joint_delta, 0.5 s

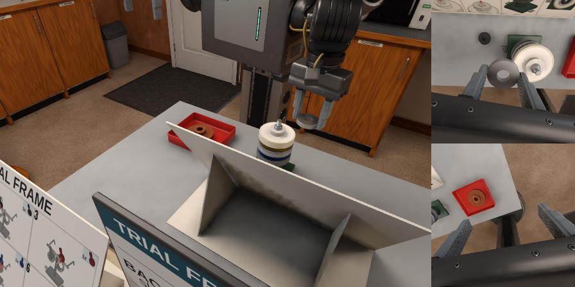R joints 157 2 -134 99 -39 61 -173, 455 -78 370, 0 0 -100, 0 -100 0, 110. L joints -22 134 25 128 -61 28 -29, 394 397 211, 0 1 -100, -5 -100 -1, 49. Torso joints 708. Camera 921 571 553, -59 -50 -63, -65 76 1

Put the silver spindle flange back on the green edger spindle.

R500500501500500500500500 L441538613545515497749490
